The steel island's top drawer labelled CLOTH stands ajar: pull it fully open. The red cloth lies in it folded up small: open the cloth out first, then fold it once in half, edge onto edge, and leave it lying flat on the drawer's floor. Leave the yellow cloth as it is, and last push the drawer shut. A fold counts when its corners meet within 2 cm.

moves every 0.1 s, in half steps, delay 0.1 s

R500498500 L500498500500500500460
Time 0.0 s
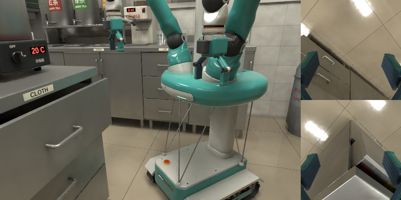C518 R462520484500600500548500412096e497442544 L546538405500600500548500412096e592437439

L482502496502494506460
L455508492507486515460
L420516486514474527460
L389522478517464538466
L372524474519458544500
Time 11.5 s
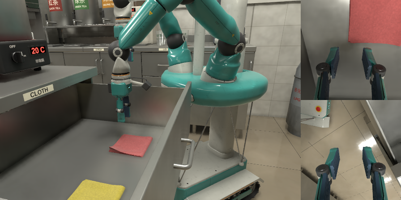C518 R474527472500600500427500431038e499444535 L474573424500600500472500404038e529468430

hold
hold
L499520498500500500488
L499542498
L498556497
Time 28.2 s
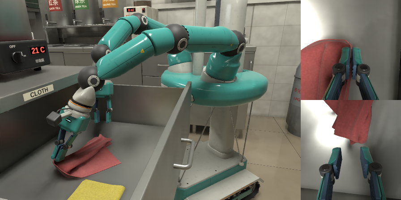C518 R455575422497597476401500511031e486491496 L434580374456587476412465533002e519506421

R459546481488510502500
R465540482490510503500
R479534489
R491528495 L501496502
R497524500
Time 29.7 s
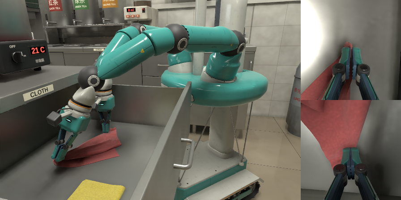C518 R455591435499600496401500512000e485502495 L434580374457587476412465533002e519506421

hold
hold
hold
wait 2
R501498502500500500530 L500496500498500501528
hold
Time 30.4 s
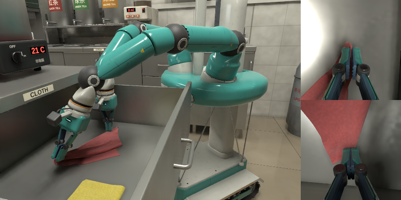C518 R457591437500600500401500511000e485500495 L434580374457587476412465533002e519506421

hold
hold
hold
hold
hold
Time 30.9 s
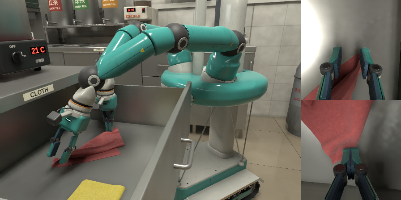C518 R457591437500600500401500511000e485500495 L434580374456586476412465533030e519505421

hold
hold
hold
R500496500
R503478500
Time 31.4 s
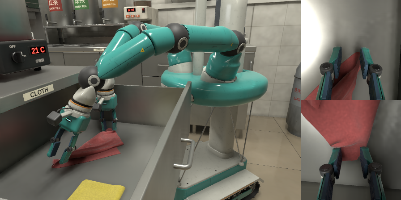C518 R457591437500600500401500511030e485500495 L434580374456586476412465533030e519505421

R507458502500498500500 L504494502
R519448505497488500500 L512474506
R535450508494478499500 L523454513502502499500
R543454509493472501500 L545460528504514486500
R540462509493474501500 L569482542506528472500
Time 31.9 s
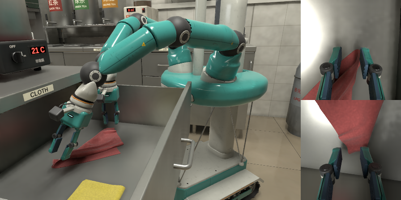C518 R460582438500600498400500503030e486489497 L436576375456587476412465533030e521498420

R525478506497484500500 L584500551509538463500
R510490503 L592508555511544459500
L594510558511544459500
L593510556511542459500
L578508548508536465500
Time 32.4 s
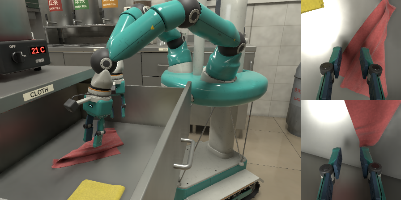C518 R466577439500600495400500491030e488481500 L458576388480598493421488560030e527485419

L560506534506528472500
L535502521505516483500
L512498508502506493500
hold
hold
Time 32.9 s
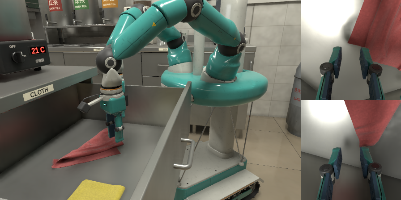C518 R466577439501600495400500491030e488482500 L471577396500600500434500575030e528482419

R491516505503494500492 L503516500500502500492
R482534509506488501500 L503534500500504500500
R479544509506486501500 L503546500500506500500
R481540508506486501500 L503542500
R488532507 L503532500500502500500
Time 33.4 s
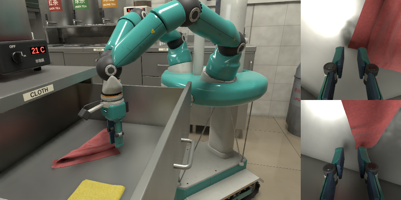C518 R463583440501600498401500484022e486487498 L471583395500600500436500576022e527486419

R494524502501496502500 L502522499
R500518500 L500518500
R501516502 L501516502
R501510502 L501510502
hold
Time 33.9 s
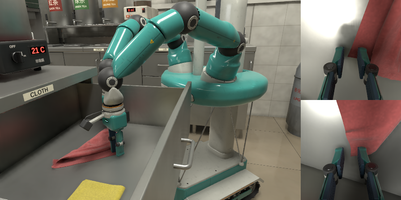C518 R461591441500600500402500480022e485493497 L471591395500600500436500577022e526491418

hold
R500500500500500500478 L501502502500500500478
hold
hold
hold
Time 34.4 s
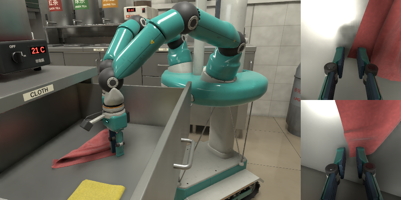C518 R461591441500600500402500480012e485493497 L471591395500600500436500577017e526491418

hold
hold
hold
hold
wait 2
R500478500500500500530 L503480500500500500530
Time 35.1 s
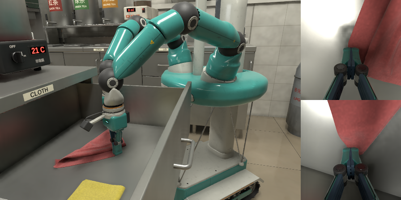C518 R461591441500600500402500480000e485494497 L471591395500600500436500577000e526491418

R500458500 L502460503
R499444498 L504444505
R500448500 L505446506
R497466500 L502464503
hold
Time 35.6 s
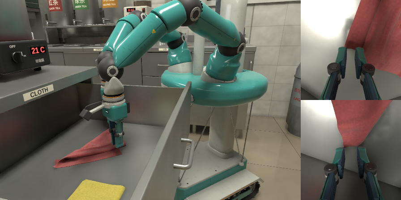C518 R460582441500600500402500480027e486488498 L472582396499600500436500577020e528484419

R500498500
hold
hold
hold
R506518498500494500492 L500518500500508500492
R511538494500488500500 L498538501500516500500
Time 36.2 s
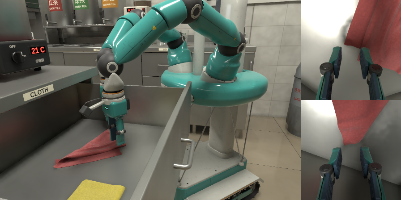C518 R460580441500600500402500480030e486487499 L472580396500600500436500577030e528483419

R509540493500490500500 L498542501500514500500
R505528496500494500500 L500530500500508500500
R502522499 L501522502
R503522500 L501520502
R500512500 L500512500
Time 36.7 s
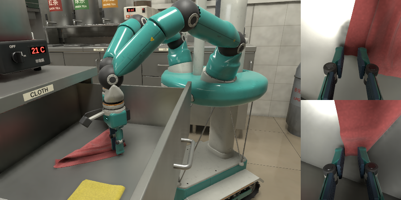C518 R462589440500600500404500473022e486493496 L471590396500600500444500583022e526490418

hold
R501502502
hold
R501502502500500500490 L503502500500500500490
R501502502500500500490 L501502502500500500490
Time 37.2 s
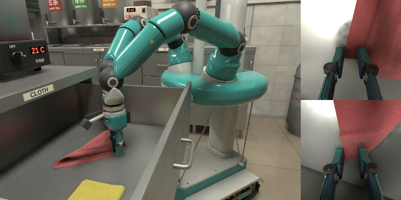C518 R462591439500600500404500473022e486494496 L471591396500600500443500582022e526491418

R501502502502500499490 L501502502500500500490
R503502500502500499492 L501502502499500498492
R504500502502500499494 L503502500499500498494
hold
R501500502 L503502500500500500495
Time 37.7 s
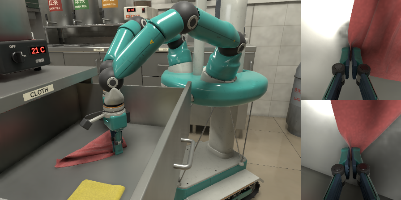C518 R462591440500600500404500473003e486494496 L471591396500600500443500582003e526491418

hold
hold
hold
hold
hold
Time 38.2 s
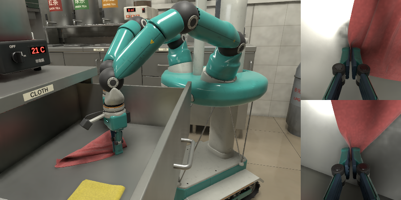C518 R462591440500600500404500473003e486495496 L471591396500600500443500582002e526490418

hold
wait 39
R502476499498504501500 L502476503500496500500
R500452497498506501500 L505452503500490500500
R499434496497506502500 L507434502500488500500
R498432494497508502500 L514434504500488500500
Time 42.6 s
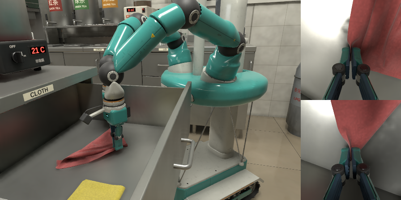C518 R462585439500600499403499476003e486491497 L472585397500600500440500580002e527487418

R496428488496510501500 L521428504500484500500
R495422481493510498500 L532422505500478500500
R493416475489510496500 L542416505502474499500
R490416472488512494500 L548416506502472499500
R489416470488512494500 L551414506502470499500
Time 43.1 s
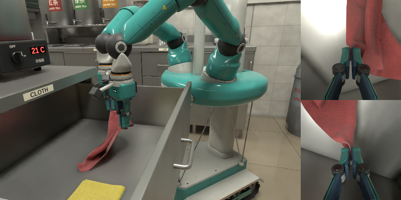C518 R460565434500600492401499484003e488482499 L480565398500600500426500568002e536471420

R491416469486512496500 L553414506500470500500
R491414463482512496500 L553414506500470500500
R494414457476512499500 L553414506500470497500
R494414451472512500500 L552416505500470497500
R495416448467512500500 L552418505502470499500
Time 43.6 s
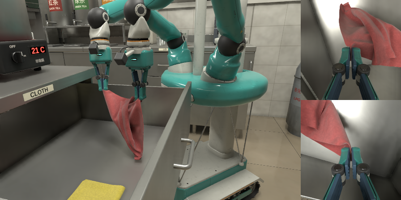C518 R457543424502597476400500496003e489476501 L493543399500600500411500545002e551454424

R497428454470510501500 L545428505500474500500
R497444464477508500500 L535444505500480500500
R499468480487506500500 L521468504502490499500
L507488499502496499500
R502498499
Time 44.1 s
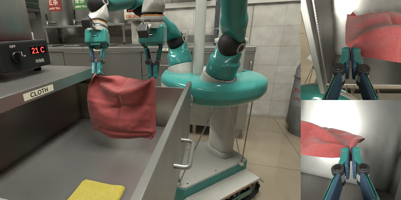C518 R457529415499590457400500503003e491472503 L502529400500600500404500529002e564446429

R500498500
hold
hold
hold
hold
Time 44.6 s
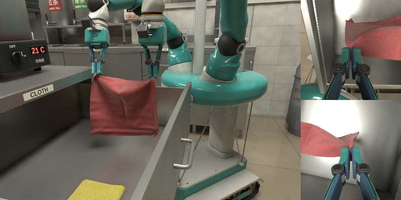C518 R457529415499590457400500503003e491472503 L502529400500600500404500528002e563446429

hold
hold
hold
hold
hold
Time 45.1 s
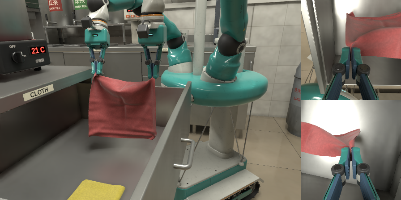C518 R457529415499590457400500503003e491472503 L502529400500600500404500528002e563446429

hold
hold
hold
hold
hold
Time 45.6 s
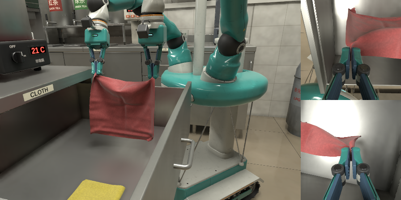C518 R457529415499590457400500503003e491472503 L502529400500600500404500528002e563446429

hold
hold
hold
hold
hold
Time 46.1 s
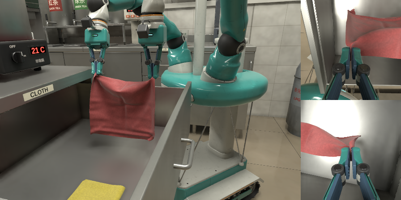C518 R457529415499590457400500503003e491472503 L502529400500600500404500528002e563446429

hold
hold
hold
hold
hold
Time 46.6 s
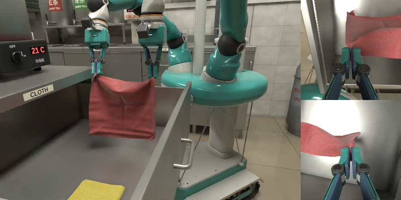C518 R457529415499590457400500503003e491472503 L502529400500600500404500528002e563446429

hold
hold
hold
hold
hold
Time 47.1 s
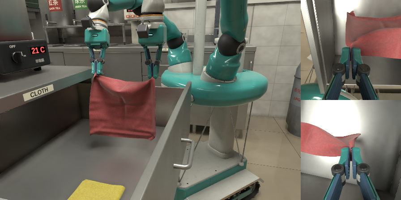C518 R457529415499590457400500503003e491472503 L502529400500600500404500528002e563446429

R492500471484500500500 L492498471
R483502440467500500500 L482498438
R476508422457500501500 L475502417
R477512426457500501500 L478508421
R486530457477500500500 L488528453
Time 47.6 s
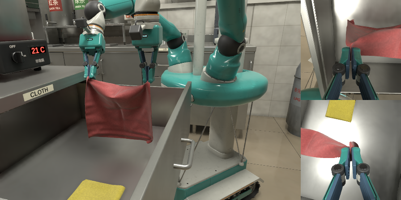C518 R453531403499578438400501503003e489476502 L498530387500600501404500528002e558451424

R495550491500500500500 L498552491
R504560518514500502500 L506564521
R509564531518500501500 L512564534
R512564534520500499500 L513564538
R512566534521500501500 L511566537
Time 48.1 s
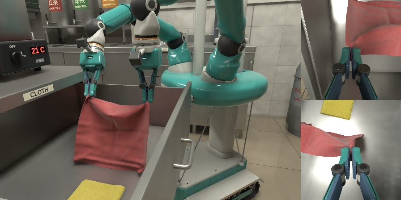C518 R453546403499581441400501503003e487483499 L498545388500600500404500529002e555456420

R513566536523500500500 L513568538
R513566538522500498500 L514568540
R514566547525500496500 L516566549
R517564553529500495500 L518564558
R519560556531498494500 L517562560
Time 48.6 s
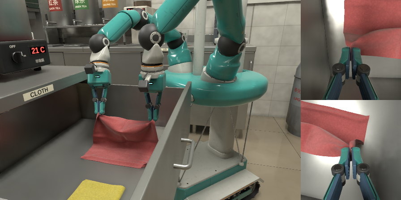C518 R456564414501591460400502503003e487486498 L502564399500600500404500528002e553458419

R518556555529498495500 L519558559
R514548550524500499500 L517548553
R514542547522500498500 L514540547
R514536543520500499500 L513536546
R514536543520500499500 L513536546
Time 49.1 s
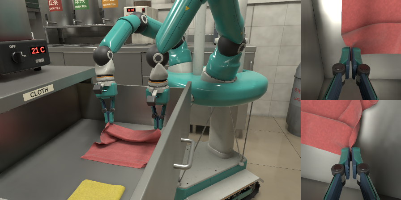C518 R460578427504598482400505503003e486490497 L506578413500600500404500528002e548461419

R515534542518500501500 L513536546
R514534543518500501500 L515534544
R515534542517498499500 L515532544
R513530538517500499500 L511530540
R507516522510500500500 L507518525
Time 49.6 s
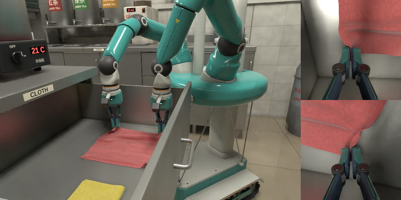C518 R464588438505600498400505503003e486492496 L510588425500600500404500529002e543465420

R503504508504500499500
hold
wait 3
L502498499
hold
hold
